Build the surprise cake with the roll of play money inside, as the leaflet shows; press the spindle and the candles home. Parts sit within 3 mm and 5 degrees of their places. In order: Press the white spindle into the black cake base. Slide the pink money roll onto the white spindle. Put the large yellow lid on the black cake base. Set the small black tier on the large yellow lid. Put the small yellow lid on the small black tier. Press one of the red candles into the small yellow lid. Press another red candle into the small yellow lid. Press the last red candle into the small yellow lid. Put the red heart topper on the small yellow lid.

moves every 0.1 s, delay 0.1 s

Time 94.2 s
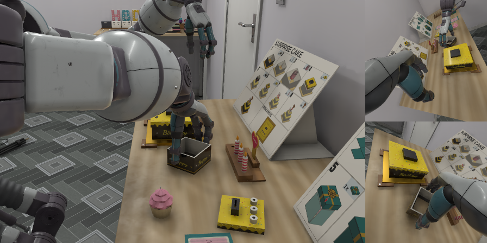C524 R506608437500600500557500582108t521494654i530623655m506623654e451522312 L516564538500600500450500587068t522486653i530398655m506398654e429578606

hold
hold
Ri500499500m500498500
Rt500503500i500495500m500495500
Rm500495500
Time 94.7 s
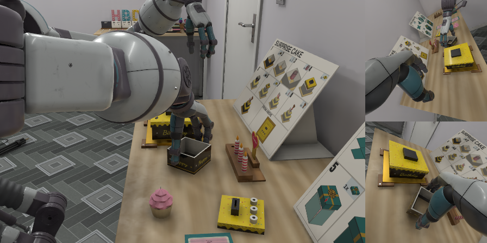C524 R505608437500600500557500582105t521495654i530620655m506620654e451522312 L517564539500600500450500586068t522486653i530398655m506398654e429578606

Rt500503499i500496499m500495500
Rt500503499i500496500m500495500
Rt500503500i500495500m500495500
Rt500506500i500494500m500495500
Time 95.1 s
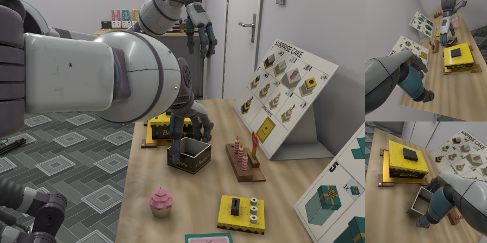C524 R505608437500600500557500582095t521499653i530615654m506614654e451522312 L517564539500600500450500586068t522486653i530398655m506398654e429578606

Rt500506500i500495500m499495500
Ri500494500m499495500
Rt500505500i500494500m500495500
Rt500502500i500499500m501500500
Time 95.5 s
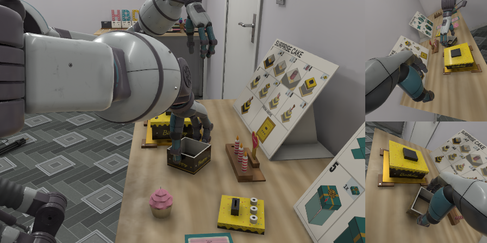C524 R505608437500600500557500582083t522504653i530608654m506608654e451522312 L517564539500600500450500586068t522486653i530398655m506398654e429578606

Rt500507500i500498500m501500500
Rt500511501i500495501m500498500
Rt500513501i500492501m499496500
Ri500492500
Rt501512500i500491500m500495500
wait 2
R500498500
R500496500
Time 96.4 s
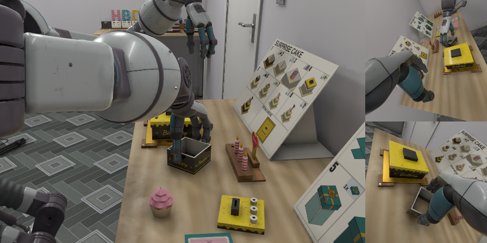C524 R505608437500600500557500582081t521506653i530608655m506608655e451522312 L517564539500600500450500586068t522486653i530398655m506398654e429578606

R500492500
R500490500
R500490500
R500490500500499500500
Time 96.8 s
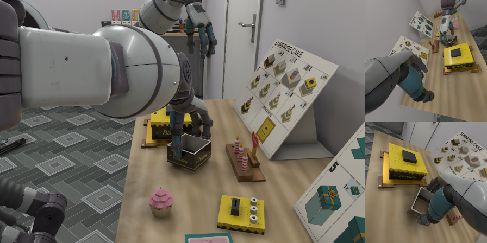C524 R506605437500600500557500582081t522506653i530608655m506608655e451521312 L517564539500600500450500586068t522486653i530398655m506398654e429578606

R500487500500498500500
R500481499500497500500
R500475499500497500500e494495497
R500472500500497500500e494495496
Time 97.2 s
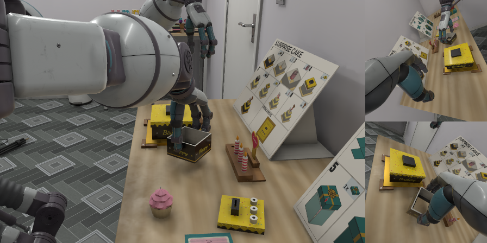C524 R505597436500600500554500584081t522506653i530608655m506608655e448518311 L517564539500600500450500587068t522486653i530398655m506398654e429578606

R501471500500497500500
R501472500500497500500
R500473501500496500500
R499474504500496500500
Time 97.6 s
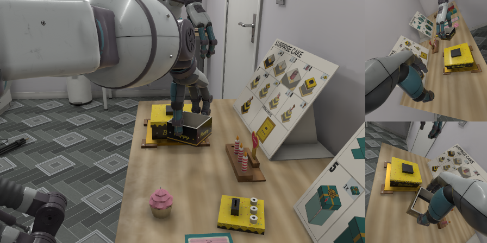C524 R506586436500600500551500586081t522506653i530608655m506608655e447516310 L517564539500600500450500586068t522486653i530398655m506398654e429577606

R497482510500494501500
R496490518500493501500
R495496524500492500500
R494499528500491500500e520494518
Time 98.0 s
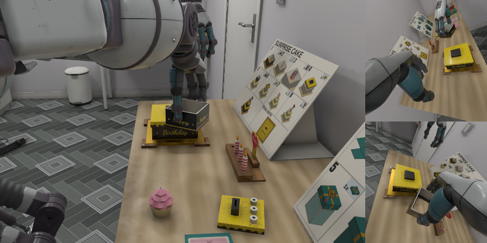C524 R504580442500600500543500590081t522506653i530608655m506608655e448512313 L517563539500600500450500586068t522486653i530398655m506398654e429577606

R493500528500491500500e521496520
R494500527500491500500
R494499528501491500500
R493499528501490500500
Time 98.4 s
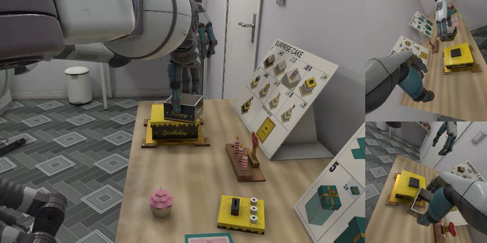C524 R502579453500600500530500595081t522506653i530608655m506608655e457509321 L517564539500600500450500587068t522486653i530398655m506398654e429577606

R493500529500490500500
R493500529500491500500
R493500529500491500500
R493500528501491501500
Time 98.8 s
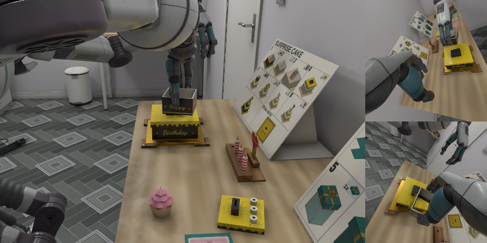C524 R499579466500600499517501599081t522506653i530608655m506608655e465506331 L517564539500600500450500586068t522486653i530398655m506398654e429577606

R494500527501491500500e518504521
R494500527500491500500
R494502526500491500500
R494503524501492500500
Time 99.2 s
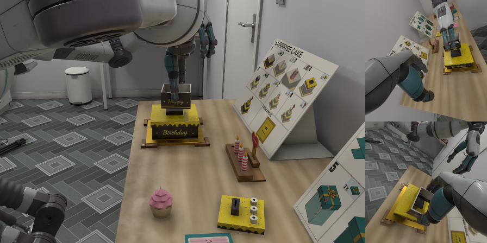C524 R496579477500600499503501600081t522506653i530608655m506608655e473507341 L517564539500600500450500587068t522486653i530398655m506398654e429577606

R496509517501494500500
R498512510
R499512504500499500500
R499508501
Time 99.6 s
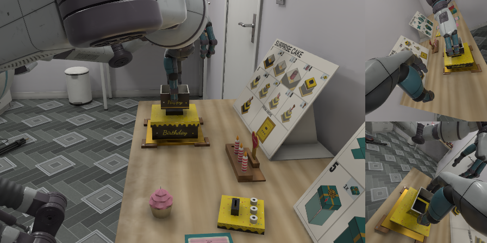C524 R495583484500600500496500600081t522506653i530608655m506608655e478508348 L517564539500600500450500586068t522486653i530398655m506398654e429577606

hold
hold
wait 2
R500501500
hold
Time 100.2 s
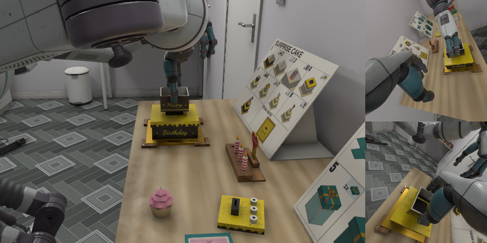C524 R494585484500600500496500600081t522506653i530608655m506608655e479509348 L517564539500600500450500586068t522486653i530398655m506398654e429577606

R500502500
R500502500
R500502501
hold
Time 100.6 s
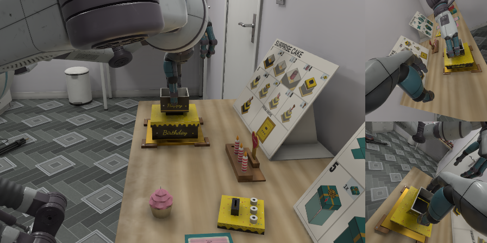C524 R494585484500600500496500600081t522506653i530608655m506608655e479509348 L517564539500600500450500586068t522486653i530398655m506398654e429577606

R500501500
hold
hold
hold
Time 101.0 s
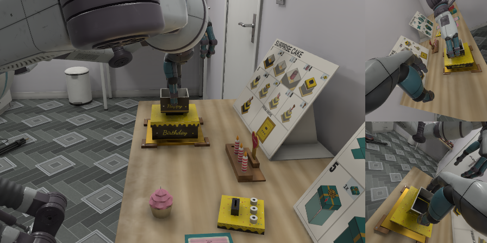C524 R494586484500600500496500600081t522506653i530608655m506608655e479509349 L517564539500600500450500586068t522486653i530398655m506398654e429577606

R499500500
hold
hold
R500501500
hold
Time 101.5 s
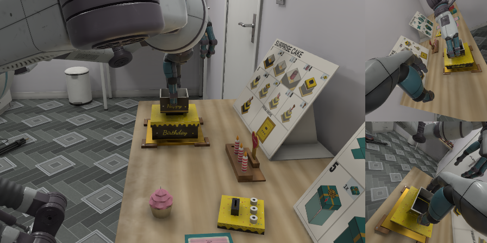C524 R494586484500600500496500600081t522506653i530608655m506608655e479509349 L517564539500600500450500586068t522486653i530398655m506398654e429577606

R500502500
hold
R500502500
R500502500
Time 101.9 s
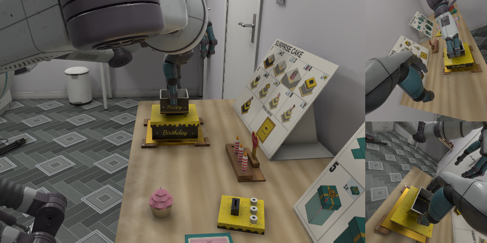C524 R494586484500600500496500600081t522506653i530608655m506608655e479509349 L517564539500600500450500586068t522486653i530398655m506398654e429577606

R500502500
hold
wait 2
R500501500
hold
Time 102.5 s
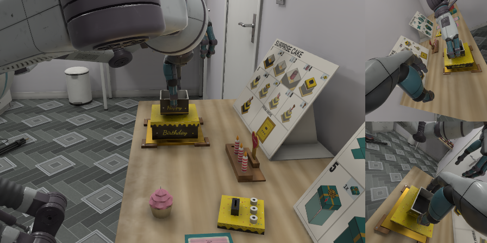C524 R494587484500600500496500600081t522506653i530608655m506608655e479509349 L517564539500600500450500586068t522486653i530398655m506398654e429577606

R500502500
R500503500
R500504500
R500504501
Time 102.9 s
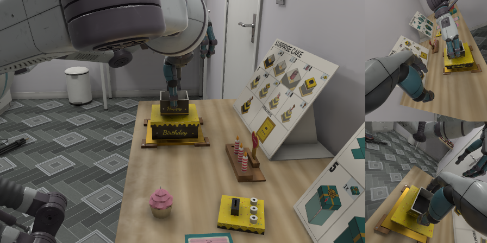C524 R494588484500600500496500600081t522506653i530608655m506608655e479510349 L517564539500600500450500586068t522486653i530398655m506398654e429577606

R500504501
R500504500
hold
R500502499
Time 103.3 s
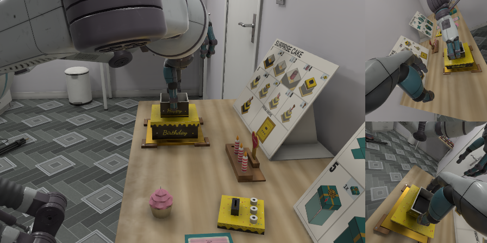C524 R494590484500600500496500600081t522506653i530608655m506608655e480510349 L517564539500600500450500586068t522486653i530398655m506398654e429577606

R500502500
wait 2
R500501500t501510500i500494500m500497500
Rt500503500i500498500m500499500
R500500500t500499500i500501500m500501500
hold
Rt500499500i500501500m500501500
Ri500501500m500501500
Rt500497500i500503500m500503500
Rt500493500i500507500m500507500
Rt500491500i500510500m500510500
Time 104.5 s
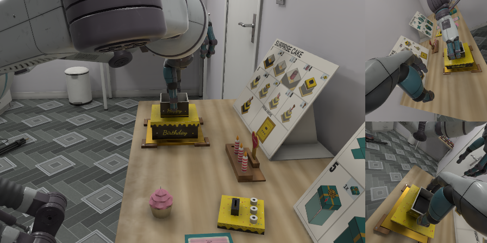C524 R494590484500600500496500600089t521502653i530611655m506612655e480510349 L517564539500600500450500586068t522486653i530398655m506398654e429577606

Rt500492500i500510500m500510500
hold
hold
R500496500
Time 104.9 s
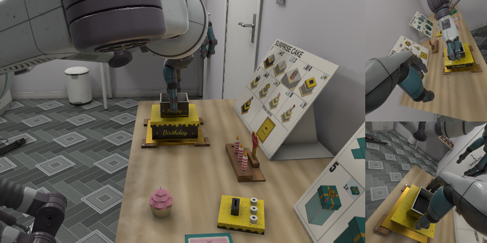C524 R494590484500600500496500600109t521493653i530623655m506622655e480510349 L517564539500600500450500586068t522486653i530398655m506398654e429577606

R500491499
R500482499
R500475499500499500500
R502473494500497500500e495498493
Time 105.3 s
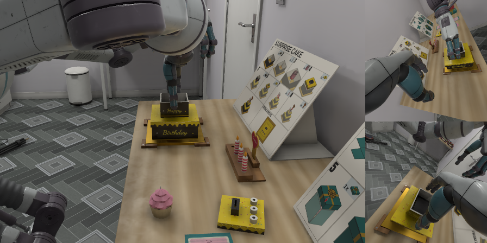C524 R494586484500600500496500600110t521493653i530623655m506623655e479509349 L517564539500600500450500586068t522486653i530398655m506398654e429577606

R505477487500496500500e494505487
R509487476500493501500
R513495468500489501500
R514500463500488500500
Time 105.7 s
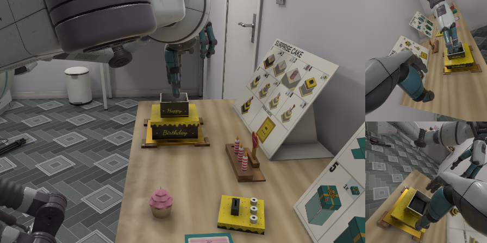C524 R496577478500600500489500599110t521493653i530623655m506623655e476510343 L517564539500600500450500586068t522486653i530398655m506398654e429578606

R514501463499488500500
R514501463499487500500
R514501463499487501500
R515501463499487501500
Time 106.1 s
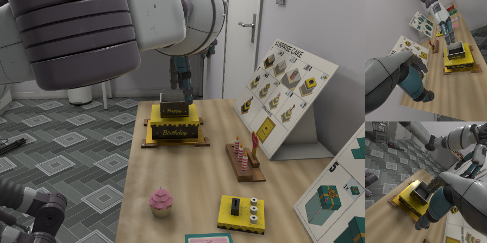C524 R502576463501600500472500596110t521493653i530623655m506623655e472518334 L517563539500600500450500586068t522486653i530398655m506398654e429578606

R516501463499488501500
R515501463499488500500e494512489
R514501463499487500500e496512492
R514501463499487500500
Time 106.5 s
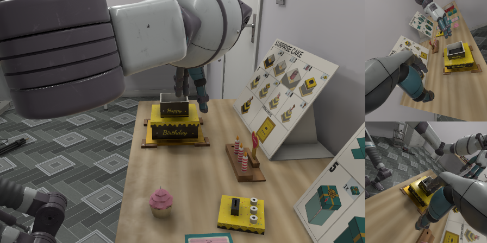C524 R508577445500600501453499588110t521493653i530623655m506623655e468524327 L517564539500600500450500586068t522486653i530398655m506398654e429578606

R515501464499488501500
R514502464499488501500
R514504463498487500500
R514507463498486500500
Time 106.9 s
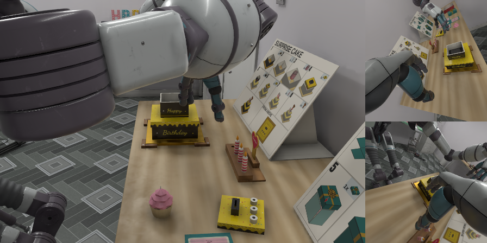C524 R514577432500600501439499580110t521493653i530623655m506623655e466526325 L517564539500600500450500586068t522486653i530398655m506398654e429577606

R514509464499486500500
R513511464499486500500e501509498
R513513464498485500500 Le500497501
R513514464498485500500
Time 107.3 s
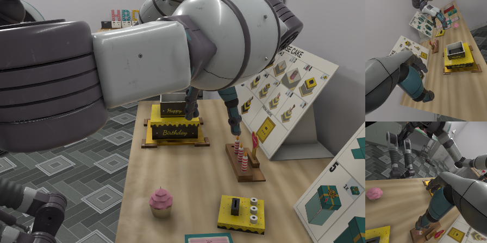C524 R519580416500600501425499566110t521493653i530623655m506623655e465529323 L517564539500600500450500586068t522486653i530398655m506398654e429578606

R513511464499486500500
R512512464499486500500
R513512464498485500500
R513513464498485500500
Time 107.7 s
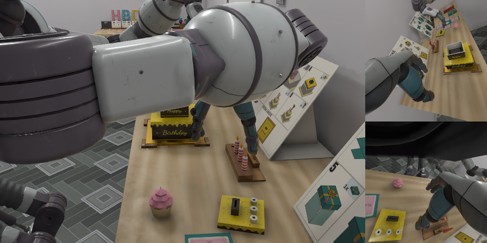C524 R524585401500600502413499549110t521493653i530623655m506623655e465531323 L517564539500600500450500586068t522486653i530398655m506398654e429577607

R513512465498486500500e501496502
R512513467499487499500e501492502 Le498498501
R511515470499488499500e501490502
R507525478498491500500e503498503
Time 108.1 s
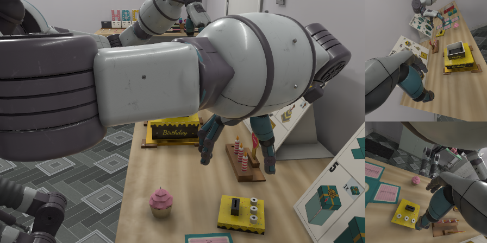C524 R529590387500600501404499530110t521493653i530623655m506623655e465530323 L517563539500600500450500586068t522486653i530398655m506398654e429576607

R504531489498495500500
R501534496
R501530499
R500522500
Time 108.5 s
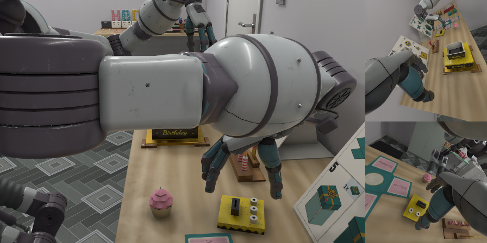C524 R531602380499600500402499521110t521493653i530623655m506623655e466531324 L517564539500600500450500586068t522486653i530398655m506398654e429577607

R500513500
R500505500 L500500500
hold
hold
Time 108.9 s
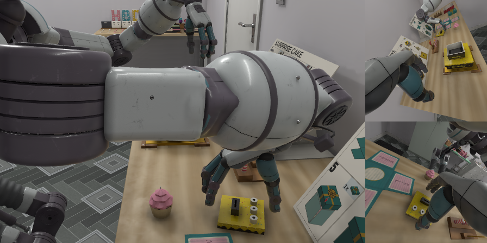C524 R531608380499600500402500521110t521493653i530623655m506623655e467533324 L517564539500600500450500586068t522486653i530398655m506398654e429577607

hold
R500501500
R501502500
R501505501
R500507501
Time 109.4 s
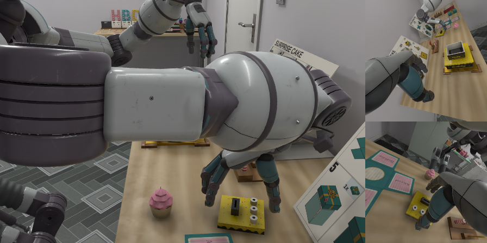C524 R531608380500600500402500521110t521493653i530623655m506623655e467533324 L517563539500600500450500586068t522486653i530398655m506398654e429577607

R500508500
R500509500
R500509500
R500508501
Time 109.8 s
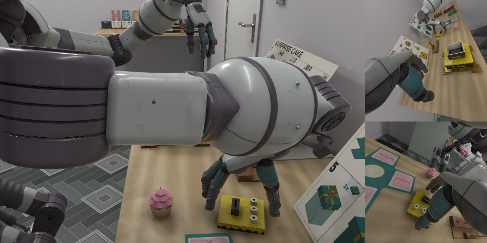C524 R531612380500600500402500521110t521493653i530623655m506623655e468534325 L517563539500600500450500586068t522486653i530398655m506398654e429577607

R500505500
R500503500
hold
hold
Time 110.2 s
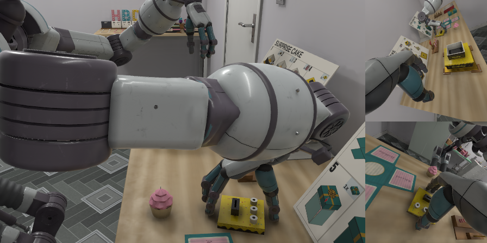C524 R531614380500600500402500521110t521493653i530623655m506623655e468535325 L517564539500600500450500586068t522486653i530398655m506398654e429577607

hold
Rt500504500i500497500m500497500
Rt500505500i500496500m500496500
Rt500504500i500496500m500496500
Rt500504500i500496500m500495500
Rt500504500i500496500m500495500
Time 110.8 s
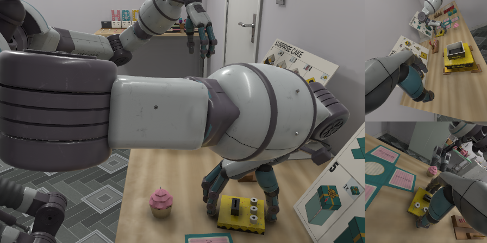C524 R531614381500600500402500521101t522498653i530619655m506619655e468535325 L517563539500600500450500586068t522486653i530398655m506398654e429577607

Rt500504500i500497500m500495500
Rt500504500i500497500m500495500
Rt500504500i500497500m500495500
Rt500499500i500497500m500500499
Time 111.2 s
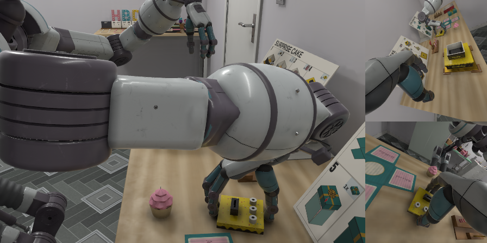C524 R531614381500600500402500521091t522502653i530614655m506613655e468535325 L517564539500600500450500586068t522486653i530398655m506398654e429577607

Ri500496500m500501500
Rt500504500i500499500m500499500
Rt500511500i500498500m500497500
Rt500515501i500495501m500495500
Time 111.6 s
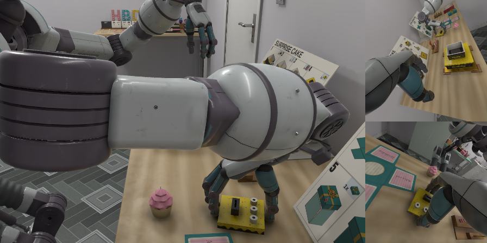C524 R531614381500600500402500521090t522502653i530612655m506613654e468535325 L517563539500600500450500586068t522486653i530398655m506398654e429577607

Ri500493501
Rt500513500i500491500m500493499
Rm500493500
hold
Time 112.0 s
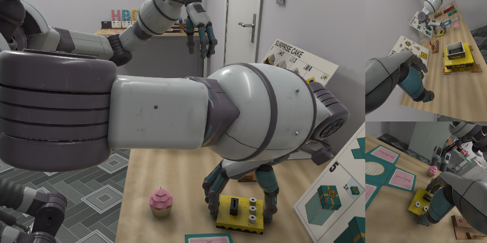C524 R531614381500600500402500521087t522505654i530612655m506613654e468535325 L517563539500600500450500586068t522486653i530398655m506398654e429577607

hold
hold
R500498500
R500496500
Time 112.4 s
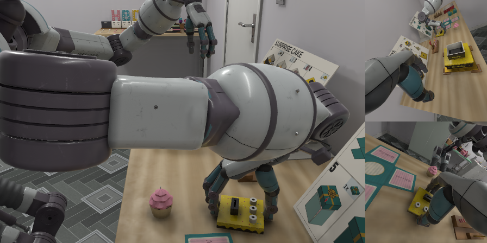C524 R531614381500600500402500521087t522504653i530612655m506612655e468535325 L517563539500600500450500586068t522486653i530398655m506398654e429577607

R500492500
R499490500
R500489500
R500489500500502500500
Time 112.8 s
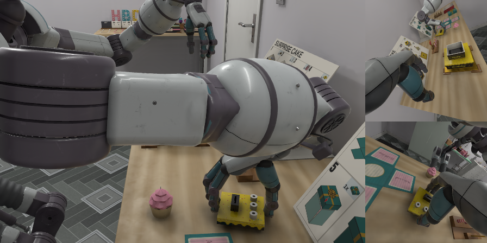C524 R531611381500600500402500521087t522504653i530612655m506612655e467534325 L517563539500600500450500586068t522486653i530398655m506398654e429577607

R500483500500504500500
R500476500500505500500
R500469500500507500500
R500467501500508500500e494493496
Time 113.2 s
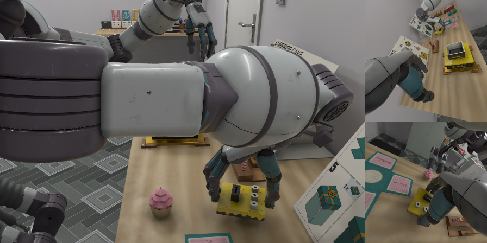C524 R531604381500600500403500526087t522504653i530612655m506612655e466531324 L517564539500600500450500586068t522486653i530398655m506398654e429577607

R498470504500510500500
R496477506500512500500
R494481509500514500500
R493485512501515500500
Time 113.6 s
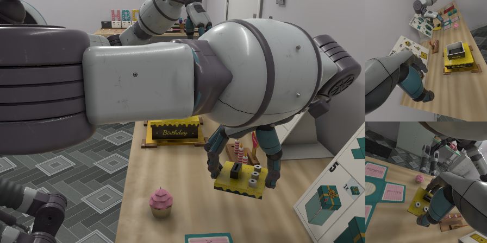C524 R531592382500600499408500540087t522504653i530612655m506612655e463528321 L517564539500600500450500586068t522486653i530398655m506398654e429577607

R493486513501516501500
R493486512501516500500
R492487513501516500500
R492487513501516500500
